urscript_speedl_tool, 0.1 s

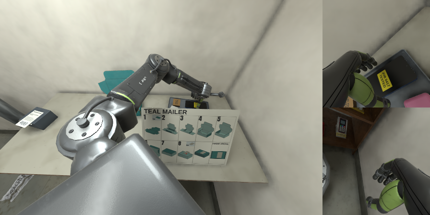R 287 837 -263, 0 100 0, 61 0 79, 42, tips 15 18 124, 21 75 125, 4 75 125, -13 76 122, -27 78 109. L 258 567 546, 0 100 2, -18 2 -98, 83, tips 15 2 124, 21 -96 125, 4 -96 125, -13 -97 121, -27 -93 108. Base. Head 49 49. Camera 1438, 0 75 66, 100 0 0

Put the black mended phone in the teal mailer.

speedl(in_tool([0.000, 0.000, 0.000, 0.00, 0.00, 0.00]), a=5) # right
rq_move(143) # right
set_thumb([0.000, 0.000, 0.000]) # right
set_index([0.000, 0.000, 0.000]) # right
set_middle([0.000, 0.000, 0.000]) # right
set_ring([0.000, 0.000, 0.000]) # right
set_little([0.000, 0.000, 0.000]) # right
speedl(in_tool([0.001, 0.000, 0.032, 0.00, 0.00, 0.00]), a=5) # left
rq_move(34) # left
set_thumb([0.000, 0.000, 0.000]) # left
set_index([0.000, 0.000, 0.000]) # left
set_middle([0.000, 0.000, 0.000]) # left
set_ring([0.000, 0.000, 0.000]) # left
set_little([0.000, 0.000, 0.000]) # left
set_base([0.000, 0.000, 0.00])
set_head([0.00, 0.00])
